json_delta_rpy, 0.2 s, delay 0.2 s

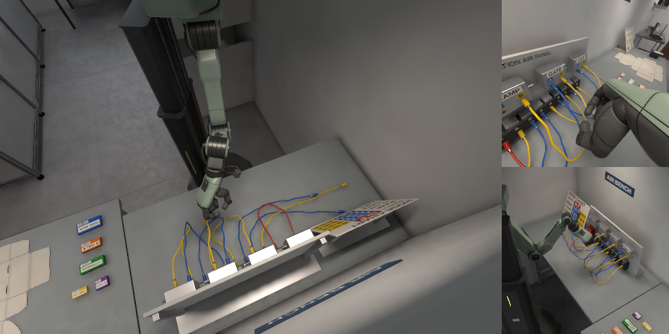R 179 -553 1105, 36 -19 -91, -69 -71 -12, 5, tips 22 39 128, 24 74 131, 8 52 89, -13 49 80. Base. Camera 321 -830 1968, -5 48 -87, 100 7 -1

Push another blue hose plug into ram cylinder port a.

{"arm": {"position": {"x": 0.0, "y": 0.1, "z": 0.4}}, "base": {"forward": 10.9, "left": 0.0, "turn_left": 0.4}}
